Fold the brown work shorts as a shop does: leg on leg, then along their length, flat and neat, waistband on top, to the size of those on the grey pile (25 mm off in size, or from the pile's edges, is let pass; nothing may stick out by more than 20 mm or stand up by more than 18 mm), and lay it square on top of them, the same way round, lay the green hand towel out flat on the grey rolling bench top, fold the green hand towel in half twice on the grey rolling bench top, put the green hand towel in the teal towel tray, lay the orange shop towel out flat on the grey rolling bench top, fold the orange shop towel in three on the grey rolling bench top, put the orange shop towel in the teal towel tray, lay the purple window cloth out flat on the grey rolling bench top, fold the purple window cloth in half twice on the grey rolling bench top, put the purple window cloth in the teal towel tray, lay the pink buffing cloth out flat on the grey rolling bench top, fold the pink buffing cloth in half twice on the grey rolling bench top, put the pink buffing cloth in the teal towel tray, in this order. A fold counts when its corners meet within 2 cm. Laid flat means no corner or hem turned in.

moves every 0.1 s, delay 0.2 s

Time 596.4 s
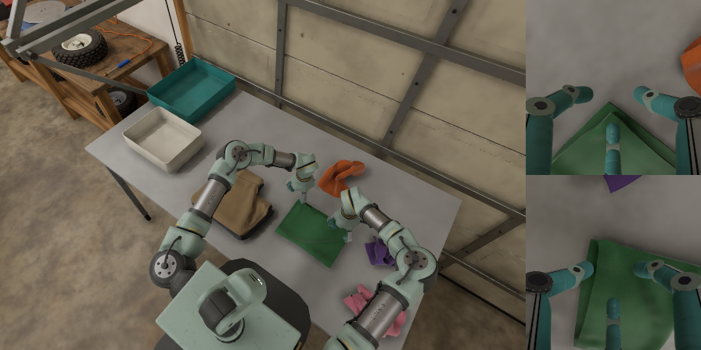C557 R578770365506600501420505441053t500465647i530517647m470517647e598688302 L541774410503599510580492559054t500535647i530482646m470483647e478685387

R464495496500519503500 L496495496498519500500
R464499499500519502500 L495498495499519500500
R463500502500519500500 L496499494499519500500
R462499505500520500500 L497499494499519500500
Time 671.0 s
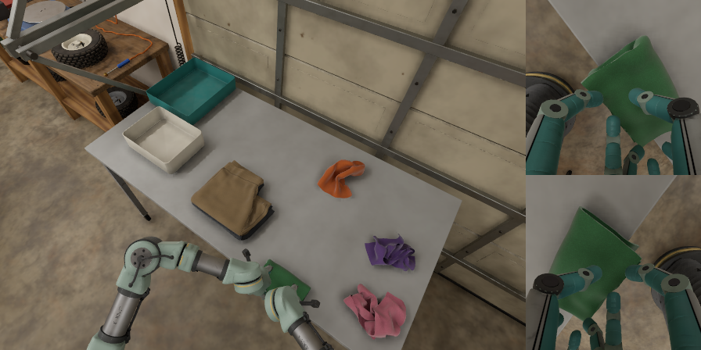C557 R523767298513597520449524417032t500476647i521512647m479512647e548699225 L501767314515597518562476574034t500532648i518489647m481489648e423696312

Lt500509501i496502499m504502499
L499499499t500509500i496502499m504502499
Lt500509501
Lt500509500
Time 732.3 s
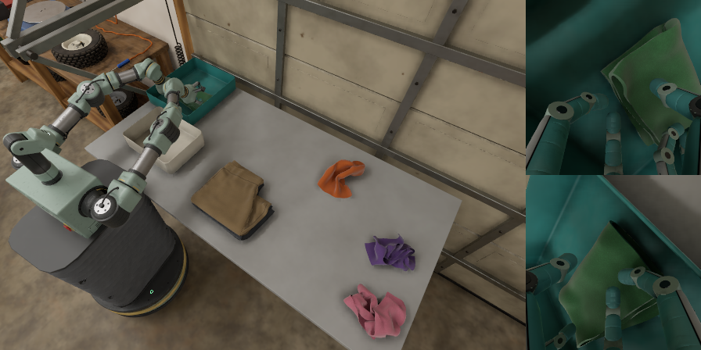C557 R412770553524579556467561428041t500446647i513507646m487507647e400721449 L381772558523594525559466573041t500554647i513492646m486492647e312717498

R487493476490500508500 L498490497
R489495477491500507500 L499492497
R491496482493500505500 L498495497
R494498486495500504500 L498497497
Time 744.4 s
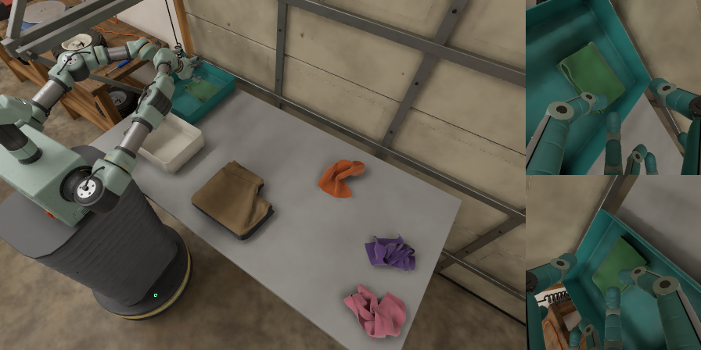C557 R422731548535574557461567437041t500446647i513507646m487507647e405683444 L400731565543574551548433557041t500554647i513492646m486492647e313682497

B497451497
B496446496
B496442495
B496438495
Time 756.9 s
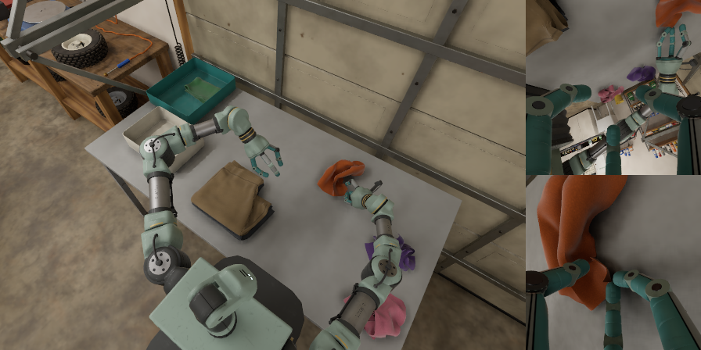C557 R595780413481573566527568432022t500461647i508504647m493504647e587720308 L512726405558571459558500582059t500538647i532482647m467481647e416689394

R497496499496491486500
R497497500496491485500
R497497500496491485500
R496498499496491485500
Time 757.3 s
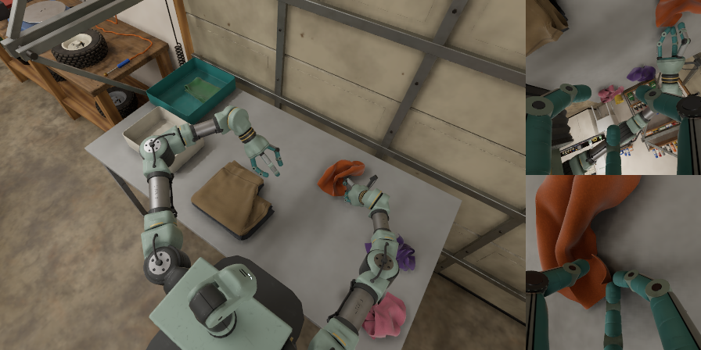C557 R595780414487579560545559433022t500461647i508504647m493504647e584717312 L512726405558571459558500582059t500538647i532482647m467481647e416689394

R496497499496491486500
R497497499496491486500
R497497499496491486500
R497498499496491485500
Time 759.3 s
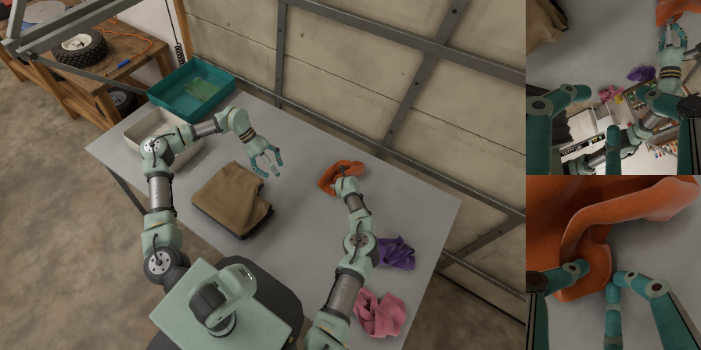C557 R593781416525586545592494461022t500461647i508504647m493504647e573708321 L512726405558571459558500582059t500538647i532482647m467481647e416689394

R499500496
hold
hold
hold
hold
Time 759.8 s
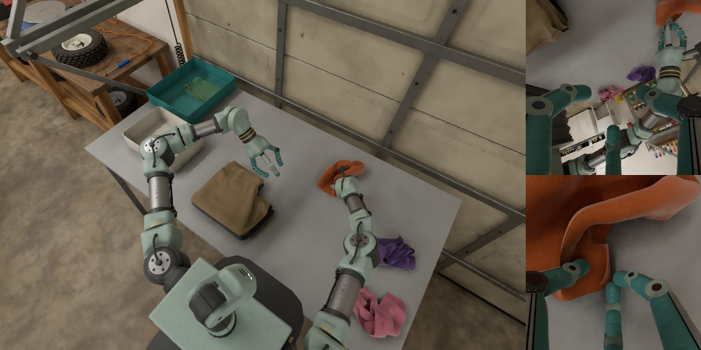C557 R593781416525586545592494461022t500461647i508504647m493504647e573708321 L512726405558571459558500582059t500538647i532482647m467481647e416689394

hold
Rt500502502
Rt500503501
Rt500503501
Rt500504501
Rt500504501
Rt500504501
Rt500504501
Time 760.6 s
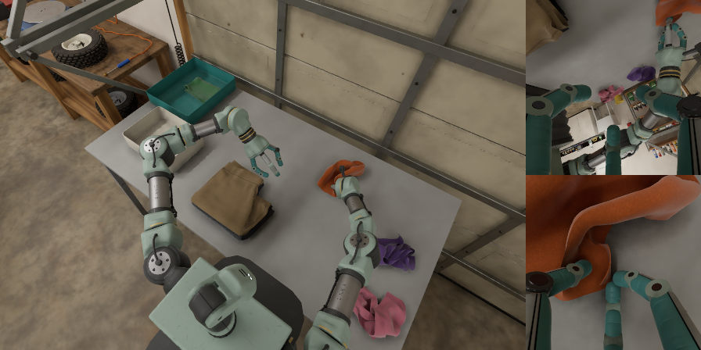C557 R593781416525586545592494461019t500464648i508504647m493504647e573708321 L512726405558571459558500582059t500538647i532482647m467481647e416689394

Rt500504501
Rt500504501
Rt500504501
Rt500504501
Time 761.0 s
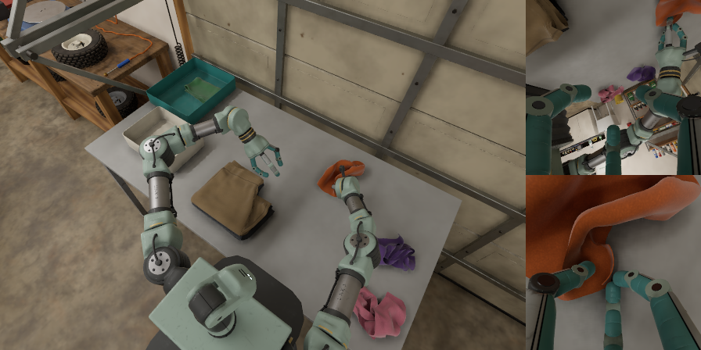C557 R593781416525586545592494461017t500468650i508504647m493504647e573708321 L511726405558571459558500582059t500538647i532482647m467481647e416689394

Rt500505500
Rt500505500
Rt500504499
hold
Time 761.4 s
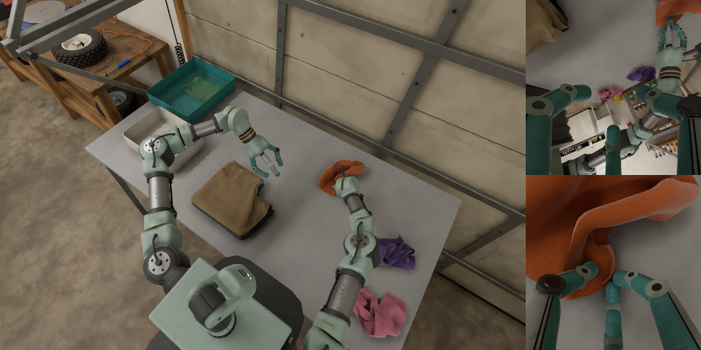C557 R593781416524586545592494461014t500472651i508504647m493504647e573708321 L511726405558571459558500582059t500538647i532482647m467481647e416689394

R500500497t500515496i496498500m504498500
Ri495498500m505497500
Rt500513497i495497500
Rt500508499i493497499m506497499
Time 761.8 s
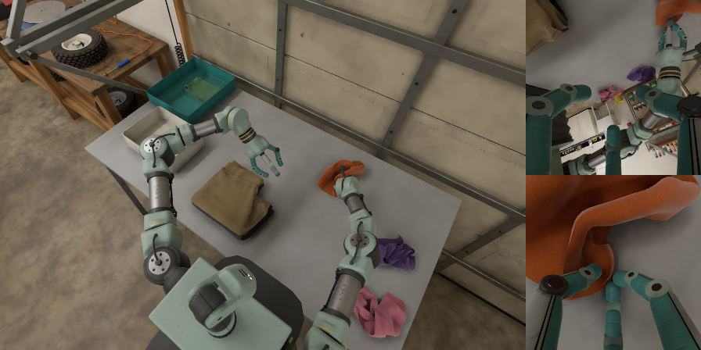C557 R593781415525586545592494461006t500482649i507503647m494503647e573708321 L512726405558571459558500582059t500538647i532482647m467481647e416689394

Rt500507499
Rt500505498i493497497m506497497
Rt500509496i488493493m511493494
Rm510493494
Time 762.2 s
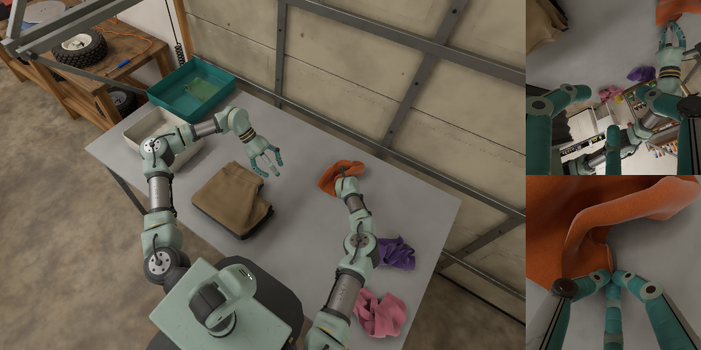C557 R593781416525586545592494461000t500488649i506503649m496503649e573708321 L512726405558571459558500582059t500538647i532482647m467481647e416689394

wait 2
Rm510494494
hold
Rt500510496i488493493m511493494
hold
Rt500510495m511493493
Ri487493493
Rt500509496i489493494m510494494
hold
Ri488493493
R499495497m510493494
R498492496
R496486495
R495482494t500510495m511493493
R495478494500502502500i487493492
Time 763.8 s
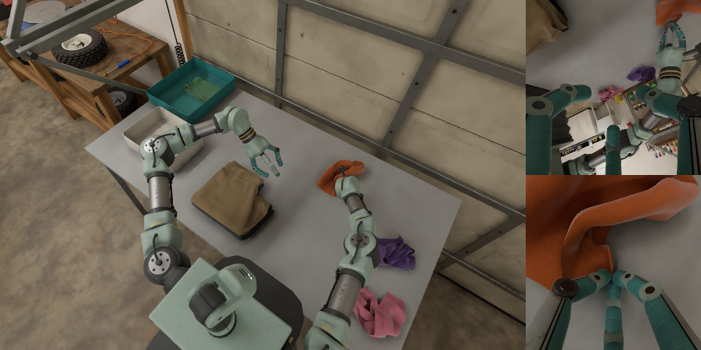C557 R593780415525586545592494461000t500488649i506503649m496503649e574706321 L512726405558571459558500582059t500538647i532482647m467481647e416689394

R497478492499505505500
R497477492499508509500m512493493
R496477492499509510500t500511495i486492492
R495477492499509511500
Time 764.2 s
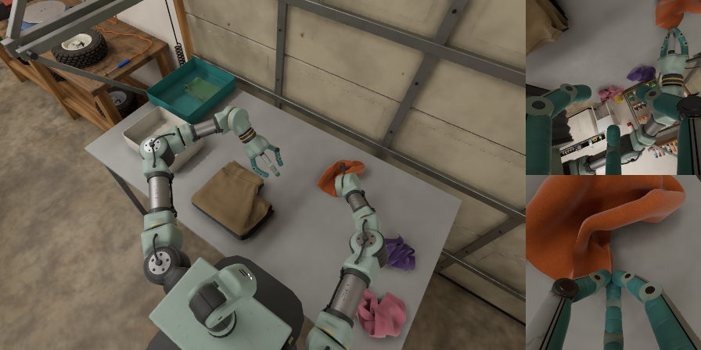C557 R591773414523587544591497458000t500488648i506503649m496503649e577700319 L512726405558571459558500582059t500538647i532482647m467481647e416689394

R495479492499509510500m512492492
R497483492500507508500
R498489493500505505500m513492492
R499493495500503503500i485492491
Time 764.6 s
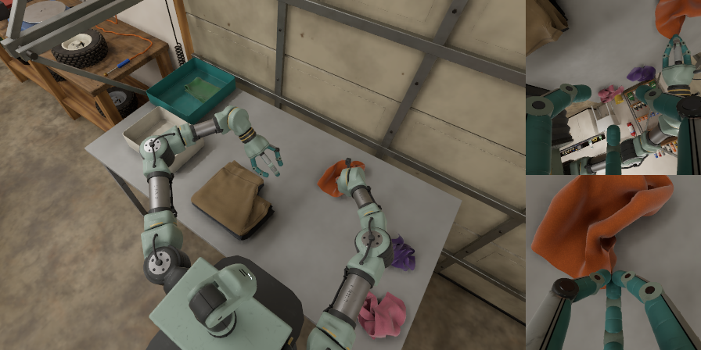C557 R590766412517590540585508448000t500488649i506503649m496503649e579696318 L512726405558571459558500582059t500538647i532482647m467481647e416689394

R499496497t500512494
hold
Rm514492491
Ri484491490
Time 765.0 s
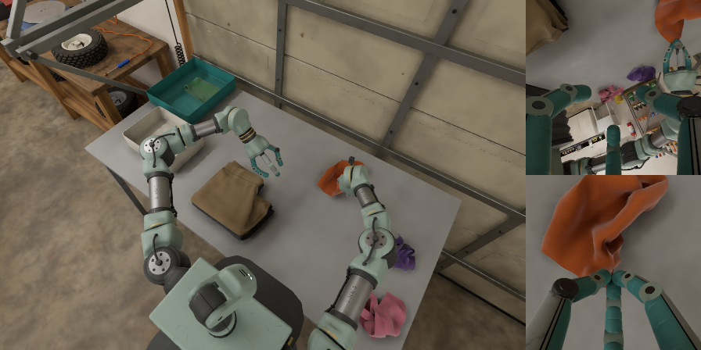C557 R589764411515591540582511444000t500488648i506503649m496503649e579695318 L512726405558571459558500582059t500538647i532482647m467481647e416689394

hold
Rm514491491
Rt500513494
R501499498
Ri483491489m515491490
Ri483490489
Rt500513493
hold
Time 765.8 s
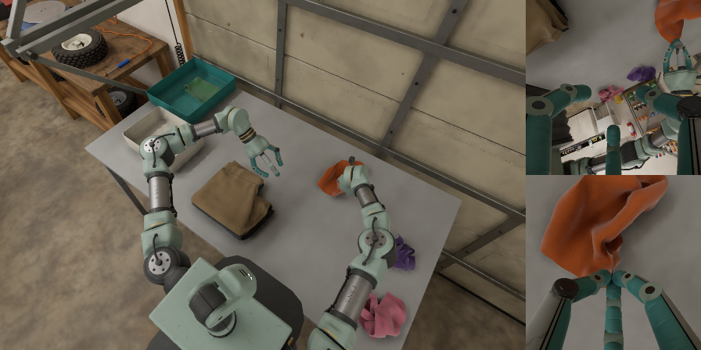C557 R589764411515591540582511444000t500488648i506503649m496503649e579695318 L512726405558571459558500582059t500538647i532482647m467481647e416689394

Rt500514493m516491490
R499496497
R498493496500501501500
R498487494501503503500
R497481493501505504500
R496475492502506505500
R494471492502507506500
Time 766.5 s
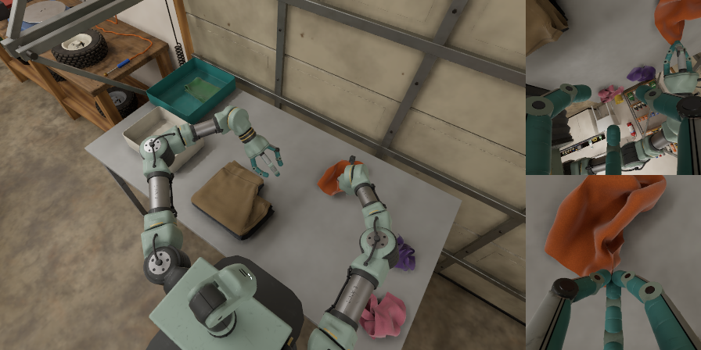C557 R589761410514591540580513442000t500488648i506503649m496503649e581692316 L512726405558571459558500582059t500538647i532482647m467481647e416689394

R494467490502509508500
R492463489502510509500
R491461487502511509500
R491460486502511509500
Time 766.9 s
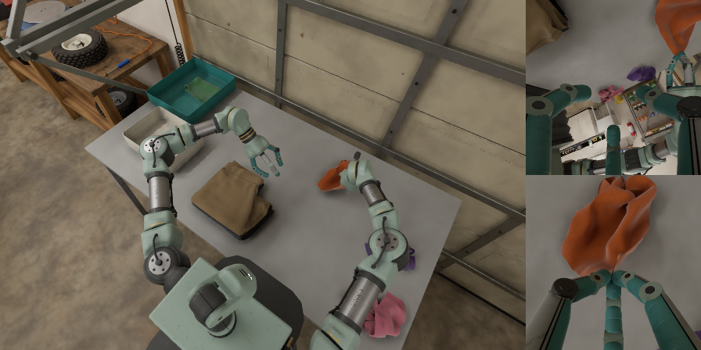C557 R587750407510591541572522434000t500488648i506503649m496503649e584685313 L512726405558571459558500582059t500538647i532482647m467481647e416689394

R491461485502511510500
R490461484501511511500
R489461483501512512500
R488461482501513513500
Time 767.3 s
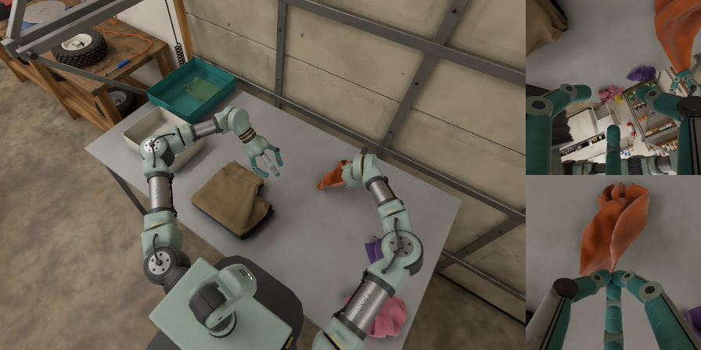C557 R583736403504591542559531426000t500488648i506503649m496502649e588676307 L512726405558571459558500582059t500538647i532482647m467481647e416689394

R489462482501513514500
R490463481500513515500
R490463481500513516500
R488463480501513515500
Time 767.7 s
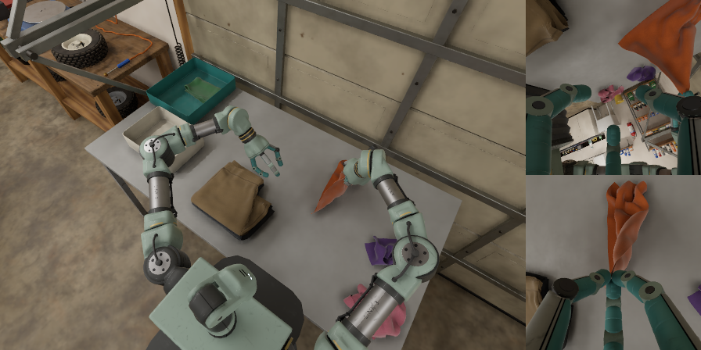C557 R579722397496590542540540418000t500488648i506503649m496502649e591669301 L511726405558571459558500582059t500538647i532482647m467481647e416689394

R488464480501514515500
R489464481501514515500e505486485
R490466482500514516500
R490468482500513515500
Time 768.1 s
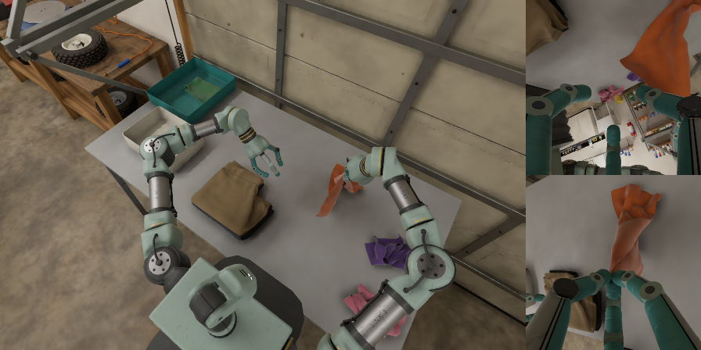C557 R574709390486588545517547413000t500488648i506503649m497503649e594664294 L512726405558571459558500582059t500538647i532482647m467481647e416689394

R490471482499512516500
R491472482498511516500
R491473483496511517500
R490474484495510517500
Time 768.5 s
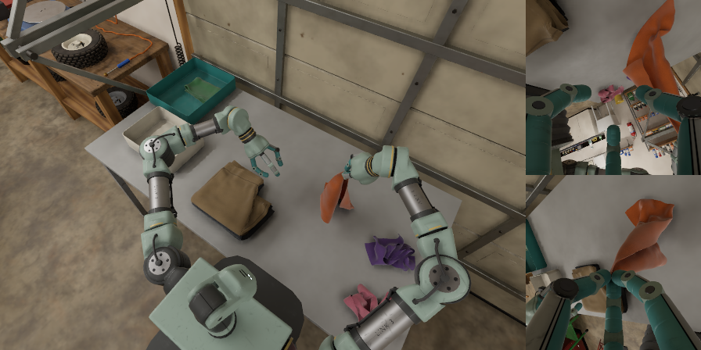C557 R571699385478586547496547412000t500488648i507503649m497503648e595660289 L511726405558571459558500582059t500538647i532482647m467481647e416689394

R490475485494509517500
R490475485494509517500i482491489
R490476484493509517500
R490476483493509517500
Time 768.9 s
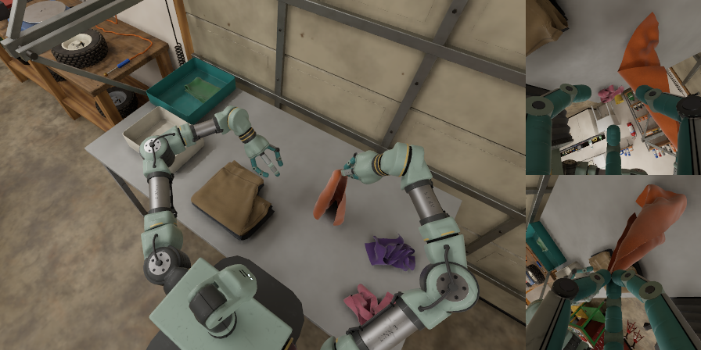C557 R567689379464582544473537411000t500488648i507503649m497503648e597658285 L512726405558571459558500582059t500538647i532482647m467481647e416689394

R490478482494508517500
R490479482494509517500
R490481482494509517500
R490482483494508516500
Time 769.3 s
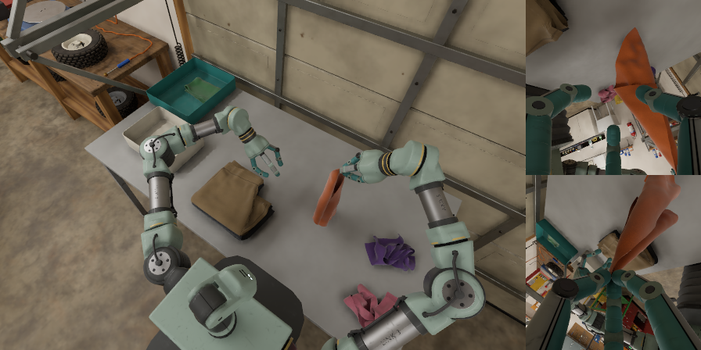C557 R563681373452577542457522412000t500488648i507503649m497503648e599658281 L512726405558571459558500582059t500538647i532482647m467481647e416689394

R491484485495507514500
R493488487496506512500
R494491490496505510500
R496494493497504508500
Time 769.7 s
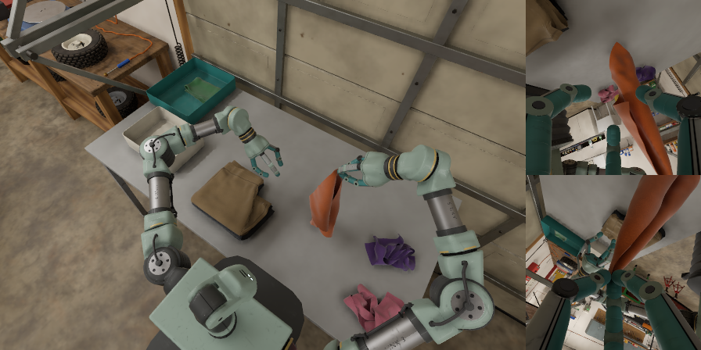C557 R559675368443570542446506416000t500488648i507503649m497503648e601659277 L512726405558571459558500582059t500538647i532482647m467481647e416689394

R497496495498502505500
hold
R499498497500500501500
hold
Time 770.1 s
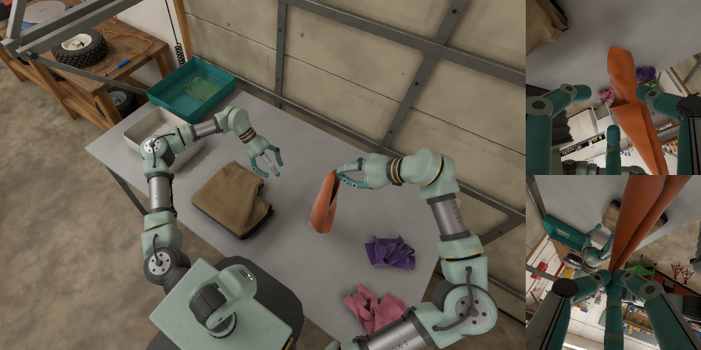C557 R558674367439567542443500418000t500488648i507503649m497503648e602660276 L512726405558571459558500582059t500538647i532482647m467481647e416689394

hold
hold
hold
hold
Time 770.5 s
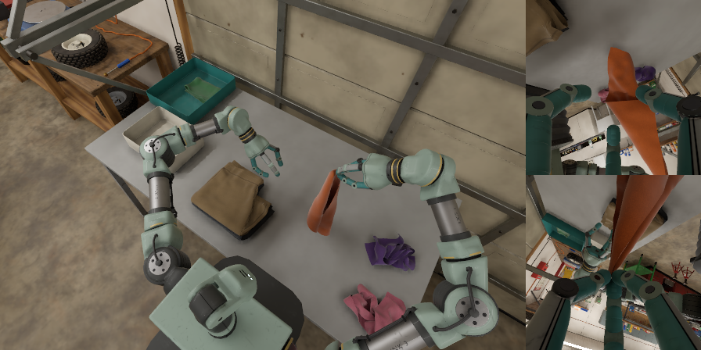C557 R558674366439567542443500418000t500488648i507503649m497503648e602660276 L512726405558571459558500582059t500538647i532482647m467481647e416689394

R499499499
R499499500
hold
R500499499
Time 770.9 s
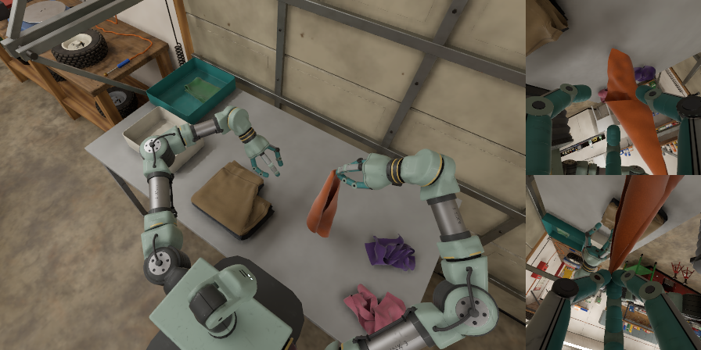C557 R558674367439567542443500418000t500488648i507503649m497503648e602660276 L512726405558571459558500582059t500538647i532482647m467481647e416689394

hold
hold
hold
hold
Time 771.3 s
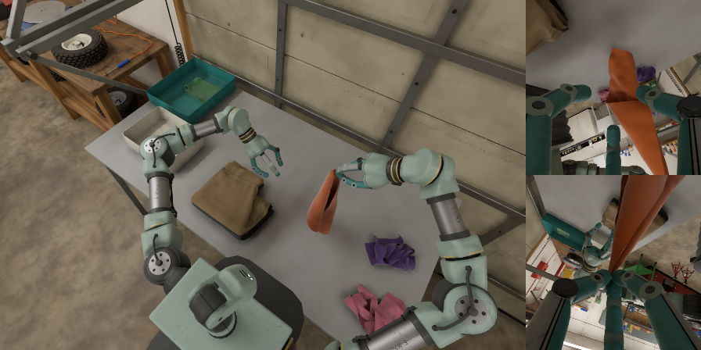C557 R558674367439567542443500418000t500488648i507503649m497503648e602660276 L512726405558571459558500582059t500538647i532482647m467481647e416689394

hold
hold
hold
hold
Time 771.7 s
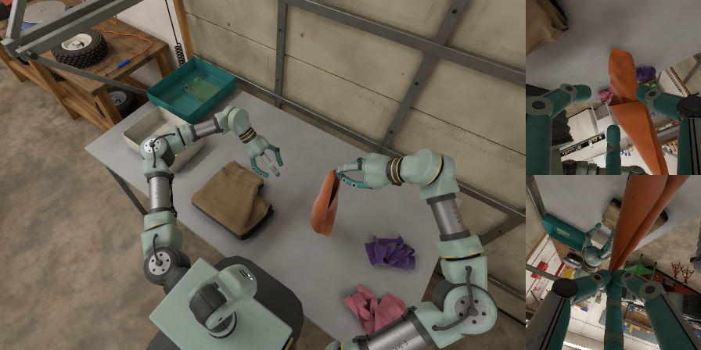C557 R558674367439567542443500418000t500488648i507503649m497503648e602660276 L512726405558571459558500582059t500538647i532482647m467481647e416689394

hold
hold
hold
hold
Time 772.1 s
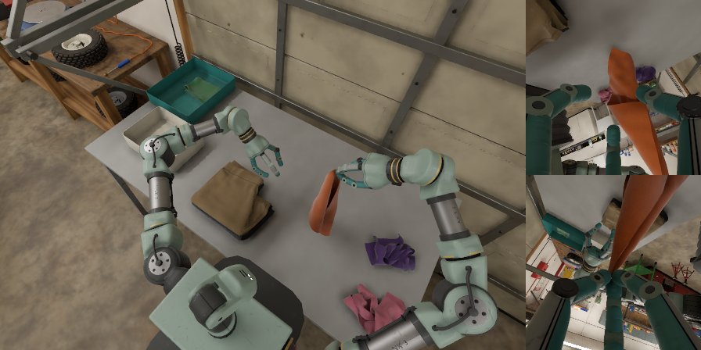C557 R558674367439567542443500418000t500488648i507503649m497503648e602660276 L512726405558571459558500582059t500538647i532482647m467481647e416689394

hold
hold
hold
hold
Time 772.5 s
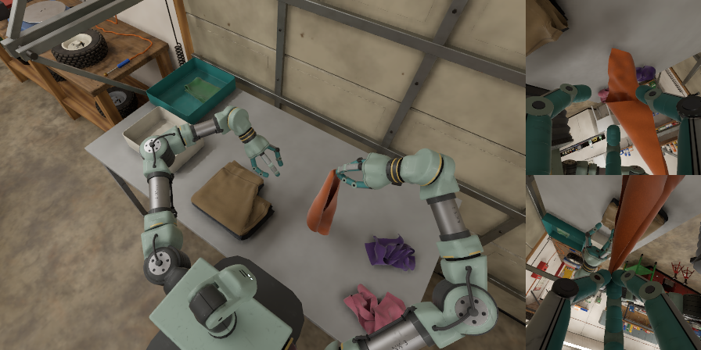C557 R558674367439567542443500418000t500488648i507503649m497503648e602660276 L512726405558571459558500582059t500538647i532482647m467481647e416689394

hold
hold
hold
hold
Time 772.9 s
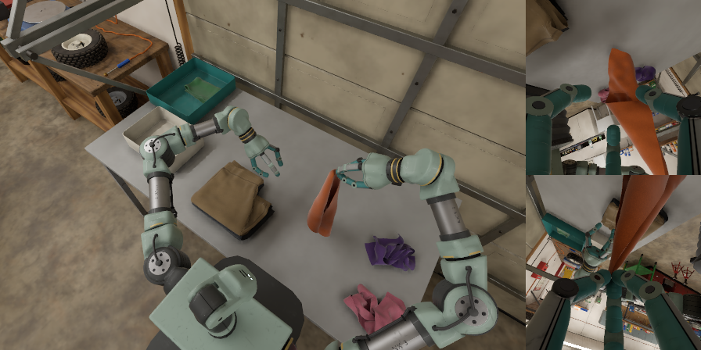C557 R558674367439567542443500418000t500488648i507503649m497503648e602660276 L512726405558571459558500582059t500538647i532482647m467481647e416689394

hold
hold
hold
hold
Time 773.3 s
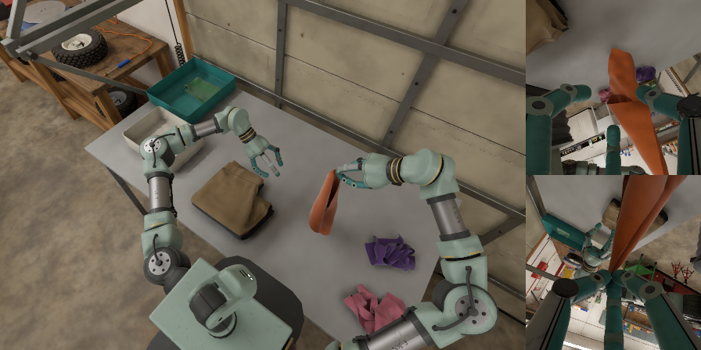C557 R558674367439567542443500418000t500488648i507503649m497503648e602660276 L512726405558571459558500582059t500538647i532482647m467481647e416689394

hold
hold
hold
hold
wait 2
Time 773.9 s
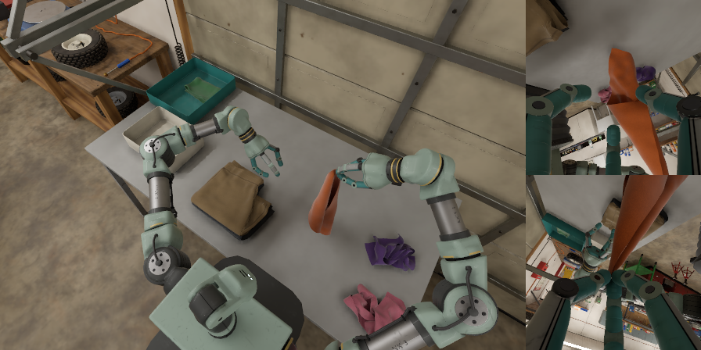C557 R558674367439567542443500418000t500488648i507503649m497503648e602660276 L512726405558571459558500582059t500538647i532482647m467481647e416689394

hold
hold
hold
hold
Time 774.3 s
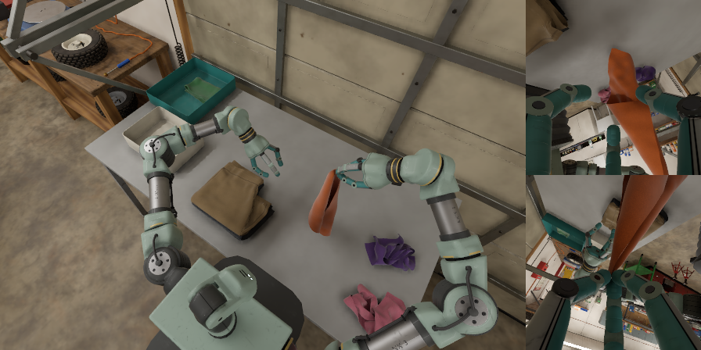C557 R558674367439567542443500418000t500488648i507503649m497503648e602660276 L512726405558571459558500582059t500538647i532482647m467481647e416689394

hold
hold
hold
hold
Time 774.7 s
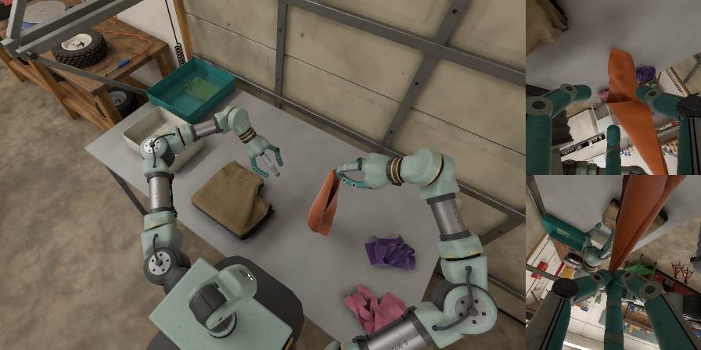C557 R558674367439567542443500418000t500488648i507503649m497503648e602660276 L512726405558571459558500582059t500538647i532482647m467481647e416689394

R500499497501499499500 L500499498499500500500t500496500i496502500m504502500
R500498497501498498500 L501499498499500499500t500495500
R500497497502496497500 L502498497498500498500t500495500i496502500m504502500
R500496497502494496500 L503498496498500497500t500497499i496502499m504502499
R500495497503492494500 L503497496497501496500t500494499i492505498m508505498
R501494496503490493500 L503497495497501496500t500499500i498501500m502501500
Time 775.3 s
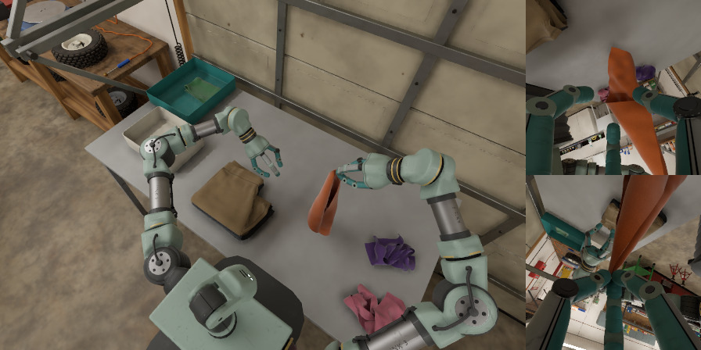C557 R558674366439568542445502417000t500488648i507503649m497503648e602660276 L512726405558570458558500582051t500533647i529483647m471483647e416689394

R500494496504489492500 L504497495497501495500t500496499i495503499m505503499
R500494496504488492500 L505497493496500495500t500502501i503498501m497498501
R499495496504488491500 L505496493496501495500t500502501i503498501
R500495495504488491500 L505496492496501495500
